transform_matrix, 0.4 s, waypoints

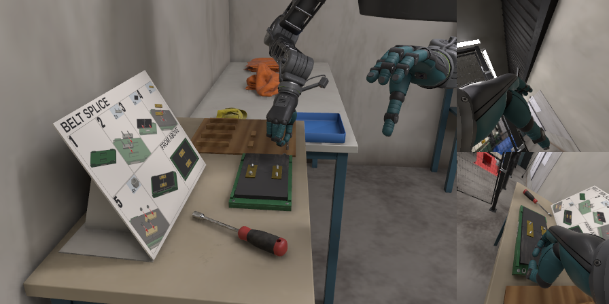R 356 -110 47, -1 -3 -100, 90 44 -2, 2, tips 17 34 107, 18 59 107, 6 43 73, -10 40 65. L 538 325 299, 79 22 -57, -55 -15 -82, 96, tips 15 12 123, 21 -106 124, 4 -106 125, -13 -107 122. Base. Camera 1045 698 479, -49 -78 -39, -84 54 -2
right matrix: -0.436 0.900 -0.013 0.356 0.900 0.436 -0.025 -0.110 -0.017 -0.023 -1.000 0.047; gripper: 0.002; thumb: 0.017 0.034 0.107; index: 0.018 0.059 0.107; middle: 0.006 0.043 0.073; ring: -0.010 0.040 0.065
left matrix: 0.266 -0.552 0.790 0.538 -0.964 -0.148 0.221 0.325 -0.005 -0.820 -0.572 0.299; gripper: 0.096; thumb: 0.015 0.012 0.123; index: 0.021 -0.106 0.124; middle: 0.004 -0.106 0.125; ring: -0.013 -0.107 0.122
base: 0.000 0.000 0.000

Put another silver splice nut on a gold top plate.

right matrix: -0.850 0.527 -0.008 0.352 0.527 0.850 -0.025 -0.113 -0.006 -0.026 -1.000 0.045; gripper: 0.008; thumb: 0.017 0.031 0.107; index: 0.017 0.063 0.107; middle: 0.006 0.043 0.074; ring: -0.010 0.040 0.066
left matrix: 0.266 -0.552 0.790 0.539 -0.964 -0.148 0.221 0.324 -0.005 -0.821 -0.572 0.299
